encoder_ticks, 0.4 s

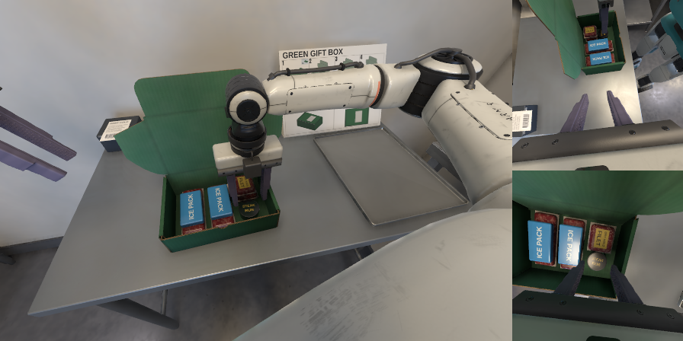R joints 91 42 -92 113 90 -88 84, 409 -155 78, 0 0 -100, -21 -98 0, 61. L joints 111 36 -105 68 130 -86 -72, 542 168 227, -9 -42 -91, -98 21 0, 44. Torso joints 371. Base. Head -27 47. Camera 141 -36 490, 61 -31 -73, -46 -89 0
3080,2524,996,3337,3069,1048,3000,61,3311,2460,850,2822,3532,1070,1229,44,371,0,0,2048,1740,2583

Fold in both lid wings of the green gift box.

3151,2587,1068,3334,3156,949,2757,44,3312,2459,850,2822,3532,1070,1230,44,371,0,0,2048,1740,2583
